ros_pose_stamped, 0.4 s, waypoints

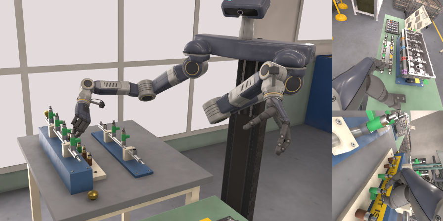R 518 -550 77, 53 -19 -83, 35 94 0, 8, tips 15 30 124, 15 64 125, 7 43 74, -10 40 66, -22 40 59. L 475 267 273, 66 -31 -68, -6 -93 36, 96, tips 15 12 123, 21 -106 124, 4 -106 125, -13 -107 122, -28 -104 102. Base. Camera 1414 557 647, -78 -54 -31, -58 81 4
right_pose: {position: {x: 0.5183, y: -0.5505, z: 0.0771}, orientation: {x: 0.170, y: 0.941, z: -0.050, w: 0.288}}
right_gripper: {position: 0.0085}
right_thumb: {thumb_x: 0.0150, thumb_y: 0.0301, thumb_z: 0.1244}
right_index: {index_x: 0.0152, index_y: 0.0637, index_z: 0.1254}
right_middle: {middle_x: 0.0066, middle_y: 0.0434, middle_z: 0.0743}
right_ring: {ring_x: -0.0096, ring_y: 0.0400, ring_z: 0.0660}
right_little: {little_x: -0.0216, little_y: 0.0396, little_z: 0.0593}
left_pose: {position: {x: 0.4754, y: 0.2671, z: 0.2728}, orientation: {x: 0.916, y: 0.036, z: 0.355, w: 0.183}}
left_gripper: {position: 0.0960}
left_thumb: {thumb_x: 0.0150, thumb_y: 0.0120, thumb_z: 0.1231}
left_index: {index_x: 0.0211, index_y: -0.1057, index_z: 0.1242}
left_middle: {middle_x: 0.0040, middle_y: -0.1063, middle_z: 0.1253}
left_ring: {ring_x: -0.0126, ring_y: -0.1069, ring_z: 0.1216}
left_little: {little_x: -0.0281, little_y: -0.1044, little_z: 0.1022}
base: {forward: 0.0000, left: 0.0000, turn_left: 0.000}

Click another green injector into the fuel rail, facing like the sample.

right_pose: {position: {x: 0.5186, y: -0.5502, z: 0.0567}, orientation: {x: 0.169, y: 0.941, z: -0.050, w: 0.288}}
right_gripper: {position: 0.0017}
right_thumb: {thumb_x: 0.0151, thumb_y: 0.0339, thumb_z: 0.1241}
right_index: {index_x: 0.0153, index_y: 0.0588, index_z: 0.1255}
right_middle: {middle_x: 0.0056, middle_y: 0.0434, middle_z: 0.0743}
right_ring: {ring_x: -0.0106, ring_y: 0.0400, ring_z: 0.0660}
right_little: {little_x: -0.0206, little_y: 0.0386, little_z: 0.0593}
left_pose: {position: {x: 0.4752, y: 0.2671, z: 0.2729}, orientation: {x: 0.916, y: 0.036, z: 0.355, w: 0.183}}
base: {forward: 0.0002, left: 0.0001, turn_left: 0.000}
